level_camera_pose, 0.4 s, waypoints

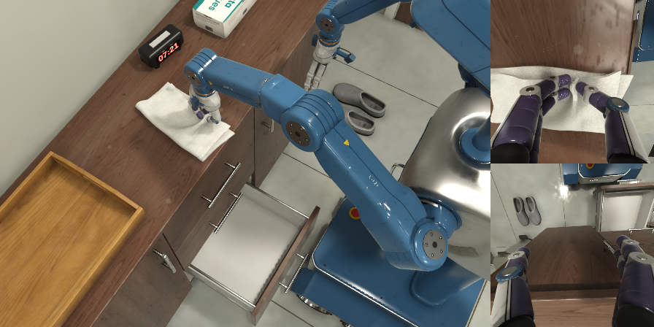R 204 1154 863, 0 100 0, -54 1 -84, 126, tips 0 -75 146, 12 74 147, -12 74 147. L -133 1129 704, -7 99 7, 71 10 -69, 7, tips 0 14 145, 12 -10 147, -12 -11 147. Camera 1955, -2 90 44, 100 2 0
R551788466500600500446501416126t500500500i500500500m500500500 L467782426493599507571510431007t500500500i500500500m500500500

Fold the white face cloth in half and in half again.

R551789466 L467782426493599507571510431044t500518500i500481500m500481500
